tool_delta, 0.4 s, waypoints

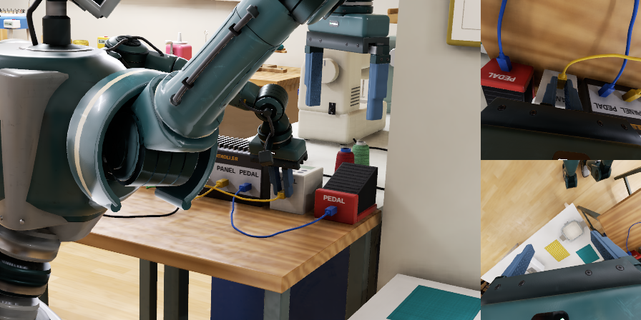R 143 168 1067, 0 100 0, -58 0 81, 110. L 105 444 1632, 17 93 32, -87 -1 50, 16. Base. Camera 501, 1 23 97, 100 -3 0

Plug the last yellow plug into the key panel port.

R500500500 L502497499500501500515 B500500500
